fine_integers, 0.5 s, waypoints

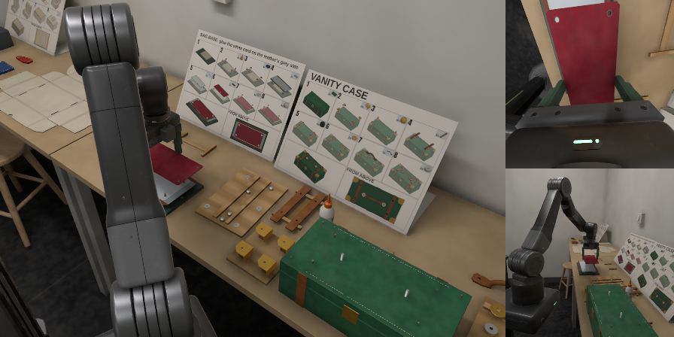R 244 502 103, 0 -1 -100, 92 38 0, 95. Base. Camera 8 -428 834, 37 68 -64, 88 -48 0
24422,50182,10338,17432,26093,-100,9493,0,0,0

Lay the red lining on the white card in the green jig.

21267,54014,5342,17458,26145,-18,8705,-2,2,0
